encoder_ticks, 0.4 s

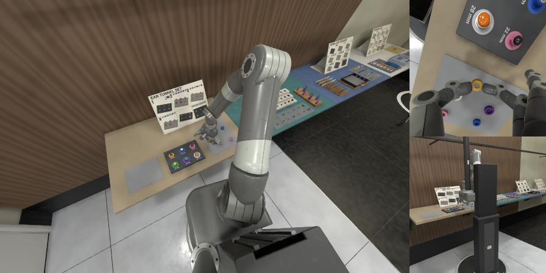R joints 29 40 26 121 -45 29 -16, 516 -42 59, 3 2 -100, 82 57 4, 18, tips 0 -23 158, 30 106 171, 0 18 160, -30 106 170. Torso joints 863. Base. Camera 9 136 871, 55 -16 -82, -28 -96 0
2373,2505,2342,3422,1533,2377,1870,18,0,-23,158,30,106,171,0,18,160,-30,106,170,863,0,0,2048

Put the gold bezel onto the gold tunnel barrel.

2236,2479,2344,3439,1551,2384,2045,3,0,-18,156,30,97,175,0,10,156,-30,97,175,862,0,0,2048
